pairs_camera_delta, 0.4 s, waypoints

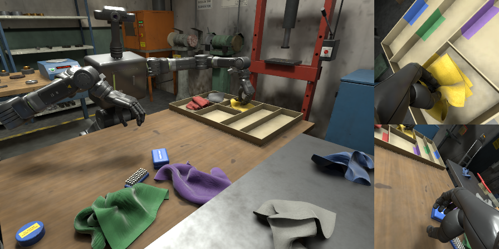R -210 -10 840, 15 89 42, 98 -18 3, 40, tips 15 19 124, 21 74 125, 4 74 125, -13 75 122, -28 77 109. L 316 -132 1288, -20 72 66, -54 -64 54, 0, tips 12 -43 122, 19 -59 126, 4 -58 127, -12 -50 122, -27 -51 109. Base. Camera 1272, -2 -91 -42

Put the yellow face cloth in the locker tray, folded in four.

R: position x=+0 y=+0 z=+0 grip=-1 thumb thumb_x=+0 thumb_y=+0 thumb_z=+0 index index_x=+0 index_y=-1 index_z=+0 middle middle_x=+0 middle_y=+0 middle_z=+0 ring ring_x=+0 ring_y=-1 ring_z=+0 little little_x=+0 little_y=+0 little_z=+0 | L: position x=+2 y=+7 z=+3 rotation rx=-3.1 ry=+0.9 rz=-1.9 grip=-1 thumb thumb_x=+6 thumb_y=-26 thumb_z=-13 index index_x=+1 index_y=+20 index_z=-8 middle middle_x=+0 middle_y=+12 middle_z=-5 ring ring_x=+0 ring_y=+0 ring_z=+0 little little_x=+0 little_y=+0 little_z=+0 | base forward=+0 left=+0 turn_left=+0.0
